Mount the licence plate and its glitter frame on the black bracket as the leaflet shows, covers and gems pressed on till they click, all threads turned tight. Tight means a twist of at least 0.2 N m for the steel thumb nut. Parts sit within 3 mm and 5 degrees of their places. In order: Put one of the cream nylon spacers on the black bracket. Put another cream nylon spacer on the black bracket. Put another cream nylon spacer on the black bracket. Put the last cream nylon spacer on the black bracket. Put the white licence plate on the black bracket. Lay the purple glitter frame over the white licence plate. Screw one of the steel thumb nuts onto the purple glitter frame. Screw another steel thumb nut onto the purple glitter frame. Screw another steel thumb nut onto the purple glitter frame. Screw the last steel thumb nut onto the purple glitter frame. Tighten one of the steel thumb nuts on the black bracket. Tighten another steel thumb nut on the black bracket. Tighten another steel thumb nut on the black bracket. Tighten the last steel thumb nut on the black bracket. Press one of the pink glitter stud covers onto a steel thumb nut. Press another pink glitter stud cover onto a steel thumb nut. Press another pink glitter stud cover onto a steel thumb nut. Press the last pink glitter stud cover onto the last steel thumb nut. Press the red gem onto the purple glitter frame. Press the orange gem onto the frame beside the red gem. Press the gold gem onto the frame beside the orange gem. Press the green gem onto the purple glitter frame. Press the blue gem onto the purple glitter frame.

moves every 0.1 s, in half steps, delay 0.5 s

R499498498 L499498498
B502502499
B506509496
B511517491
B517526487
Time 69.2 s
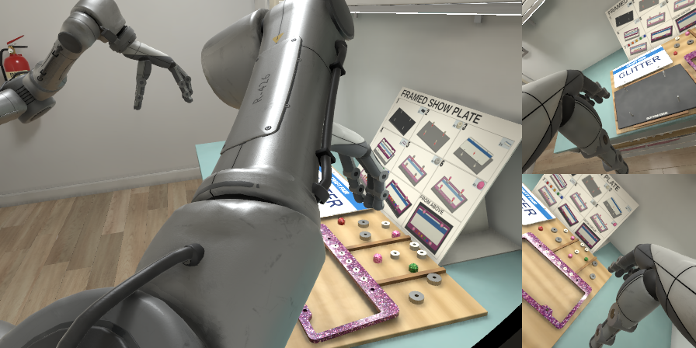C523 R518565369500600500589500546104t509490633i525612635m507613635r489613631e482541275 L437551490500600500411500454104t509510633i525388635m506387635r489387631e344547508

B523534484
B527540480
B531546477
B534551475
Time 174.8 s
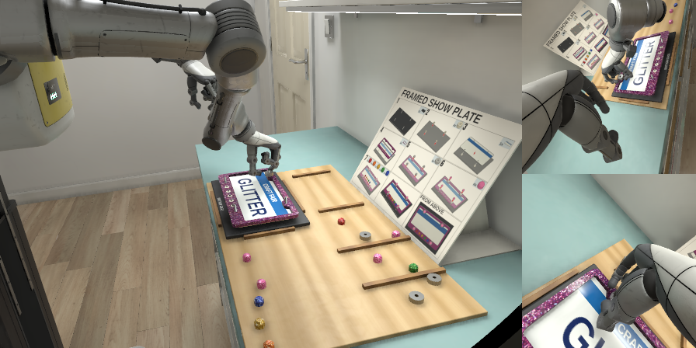C523 R493614518500600500584500554011t517534621i518572623m507548568r489547560e486514430 L451573558500600500416500554018t516473622i517425624m507453580r489457572e350497596

R527498537i500497499m500500501r500499501e485506534
R499498538i500501501m500500502r500499502e483506536
R485496537e482506534
R478496535t501507499i499502501m500500502r500500502e481504536
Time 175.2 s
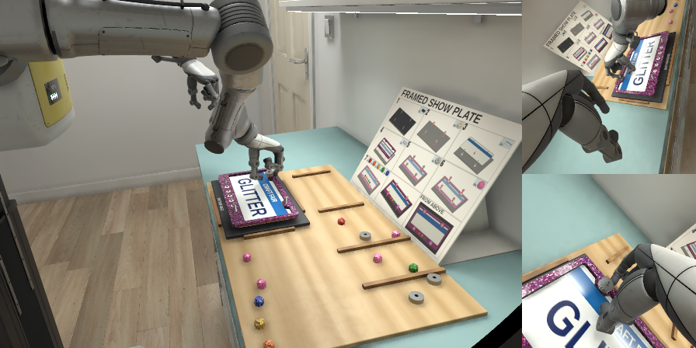C523 R497614511500600500584500554017t516529622i517577624m507547575r489545567e489512425 L451573558500600500416500554018t516473622i517425624m507453580r489457572e350497596

R467498508t502511498i500501500r500500501
R452498476t502511498
R469498458t501504500m500500501
R491500457t500499501
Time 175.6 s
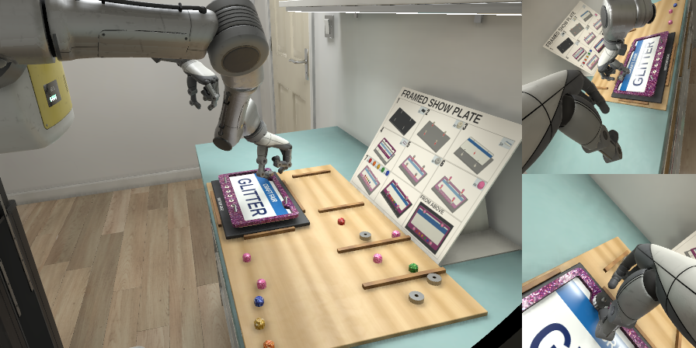C523 R501614517499600500584501554023t515520623i518572623m507547577r489544569e487513428 L451573557500600500416500554018t516473622i517425624m507453580r489457572e350497595

R510498460r500500501e511492479
R518502460i499492498
R532500488t500499500i500487497
R544498520i501488497
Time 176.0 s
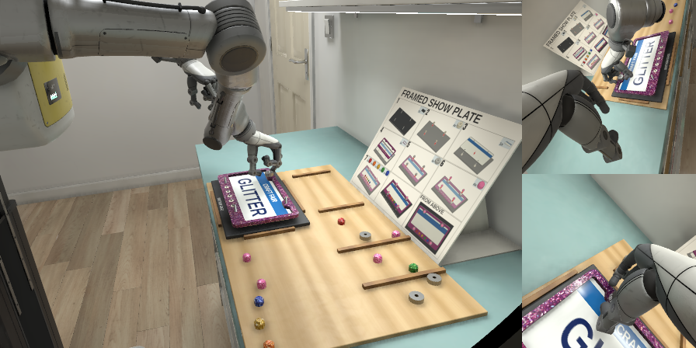C523 R493614517500600500584500554015t516530622i517575624m507547579r489544570e486513431 L451573558500600500416500554018t516473622i517425624m507453580r489457572e350497596

R528498534i500496499
R500498537i500501501m500500501e484504533
R486496536i499503501e482504537
R479498534t501508499e482506531
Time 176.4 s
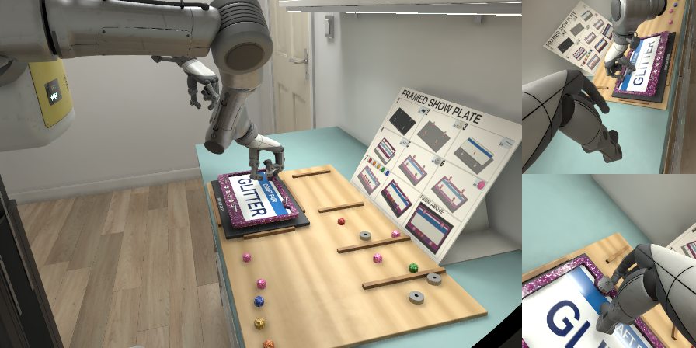C523 R497615511500600500584500554018t516529623i517578625m507547579r489543571e489512425 L451573557500600500416500554018t516473622i517425624m507453580r489457572e350497596

R466498506t502511498e494504511
R452498476t502512498e505498493
R469496461t501504499
R496498459t500499500
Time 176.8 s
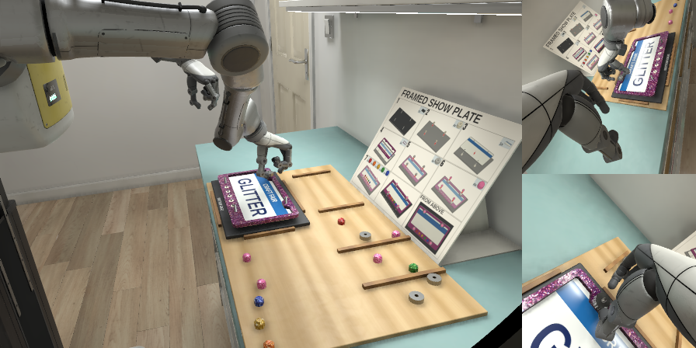C523 R501614517499600500584501554023t515520623i518571623m507547580r489544571e487513429 L451573557500600500416500554018t516473622i517425624m507453580r489457572e350497595

R511500458
R518502460i500493498
R531500486i501488497e502498499
R544498520t500499500i502489497e490498522
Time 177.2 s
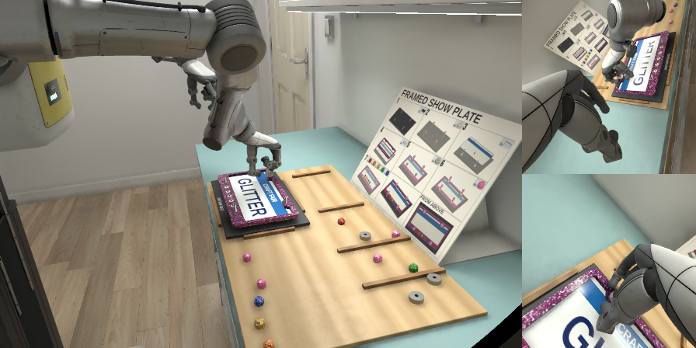C523 R493614517500600500584500554013t516531622i517573624m507547580r489544571e486513431 L451573558500600500416500554018t516473622i517425624m507453580r489457572e350497596

R529496536i501496499
R500498537i500501501
R486498536t500502500
R481498533t501508500i499502501
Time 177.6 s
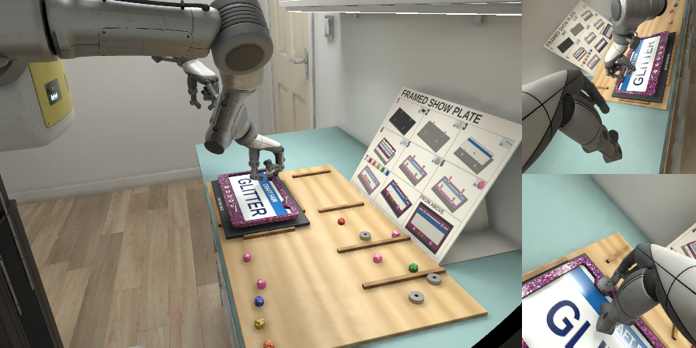C523 R497615511500600500584500554018t516529622i517578625m507547580r489544571e489512425 L451573557500600500416500554018t516473622i517425624m507453580r489457572e350497596

R466498506t502512499
R452498476t502511499e505494493
R469498461t501504499
R496498459t500499500
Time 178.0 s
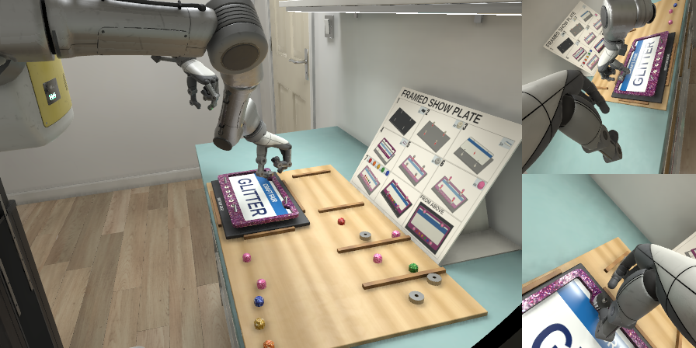C523 R501614517499600500584501554023t515520623i518572623m507547580r489544571e486512429 L451573557500600500416500554018t516473622i517425624m507453580r489457572e350496595

R511500458t500497500
R520500459i500493498
R532502485i500488497
R543500518i501489497e490500522
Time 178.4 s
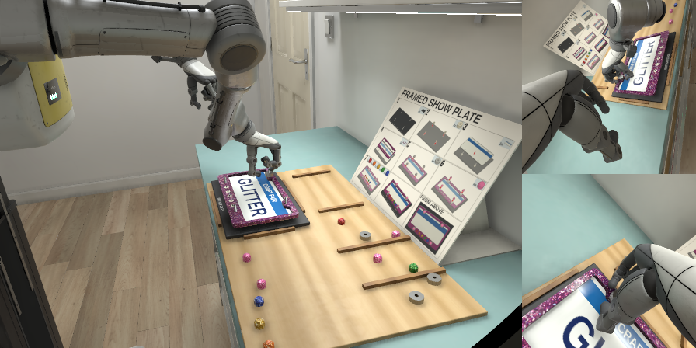C523 R493614517500600500584500554013t516531622i517573624m507547580r489544571e485513431 L451573558500600500416500554018t516473622i517425624m507453580r489457572e350497596

R529498536i500497499e485504534
R502496538i500501500e484508533
R486496536e482506534
R481498533t502508499i500502501
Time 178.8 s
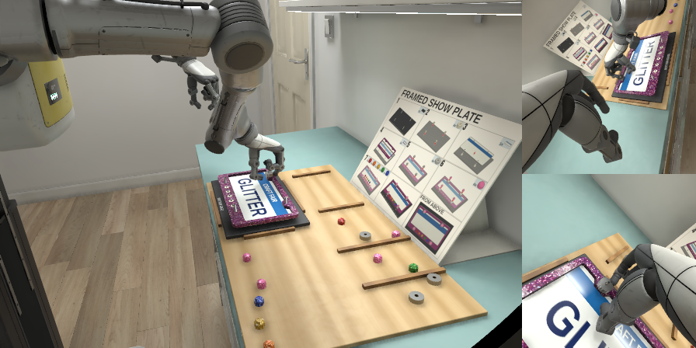C523 R497614511500600500584500554018t516528622i517578625m507547580r489544571e489512425 L451573557500600500416500554018t516473622i517425624m507453580r489457572e350496596

R466498506t502513499
R452498476t502512498
R467498460t501504499
R494498457t500499500e513494475
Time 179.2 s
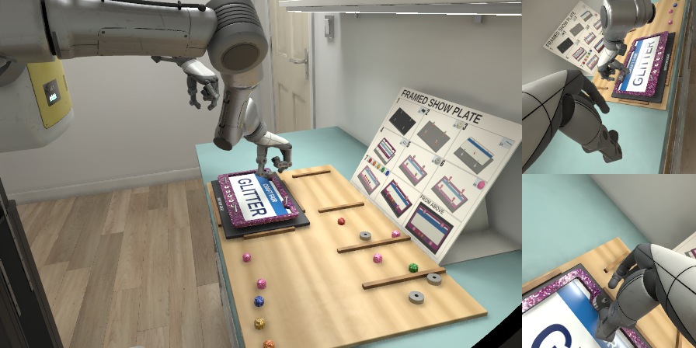C523 R501614517499600500584501554024t514519623i518572623m507547580r489544571e486512429 L451573557500600500416500554018t516473622i517425624m507453580r489457572e350497595

R511500458t499497501e513492473
R520502459i499493498e511496477
R532502485i500488497e502500496
R544498520i500489497
